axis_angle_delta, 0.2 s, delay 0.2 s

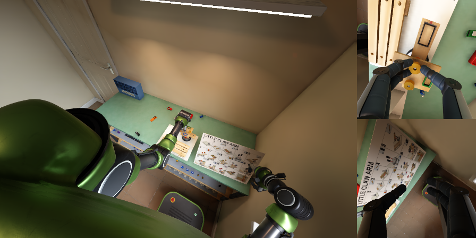R 400 -241 1151, 26 -1 -97, -75 -63 -19, 41, tips 0 -30 145, 12 28 147, -12 29 147. L 630 253 945, -10 -2 -99, 97 21 -10, 14, tips 0 15 144, 12 -15 146, -12 -16 147. Base. Camera 99 35 1824, 54 28 -79, 46 -89 0

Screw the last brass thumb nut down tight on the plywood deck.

right position: 0.0 0.0 0.0; rotation: -1.00 0.05 0.00 0.1; gripper: 4.2; thumb: 0.0 0.1 0.0; index: 0.0 0.0 0.0; middle: 0.0 0.1 0.0
left position: 0.0 0.0 0.0; rotation: -0.63 0.13 0.76 0.1; gripper: 1.9; thumb: 0.0 0.4 0.0; index: 0.0 -0.3 0.1; middle: 0.0 -0.3 0.0
base: 0.0 0.0 0.0
